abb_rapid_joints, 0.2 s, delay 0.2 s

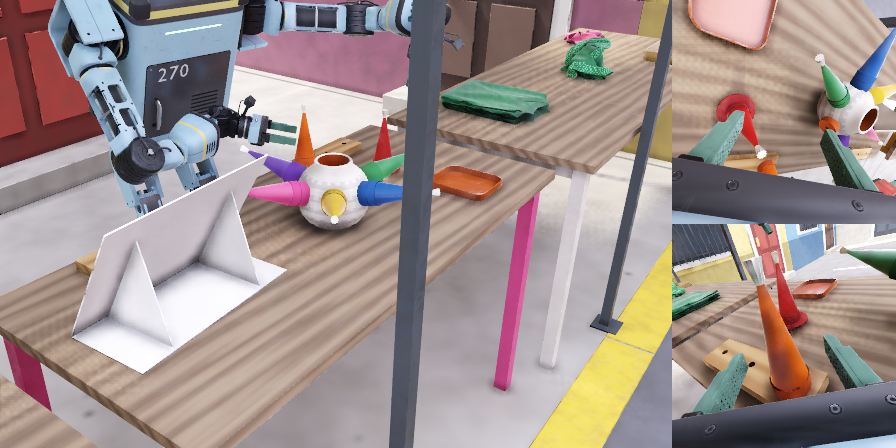R joints 59 5 -102 113 -36 -63 -103, 299 196 109, 64 74 -20, 75 -66 -1, 84. L joints 95 63 -60 74 -75 89 27, 552 430 256, 17 -46 -87, 23 -84 49, 84. Torso joints 462. Base. Camera 1749 -986 797, -65 61 -46, 68 73 0
T_ROB_R: MoveAbsJ [59.3,5.4,-101.9,112.9,-35.7,-63.1,-102.6], vmax, fine, tool0;
T_ROB_R: g_MoveTo 84.0;
T_ROB_L: MoveAbsJ [94.5,63.3,-60.3,74.3,-75.4,88.6,26.8], vmax, fine, tool0;
T_ROB_L: g_MoveTo 84.4;
Set_torso [462.1];
Set_base [0.0,0.0,0.0];

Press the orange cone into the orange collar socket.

T_ROB_R: MoveAbsJ [58.6,4.0,-101.8,111.2,-35.6,-63.5,-102.5], vmax, fine, tool0;
Set_base [0.2,0.1,0.0];
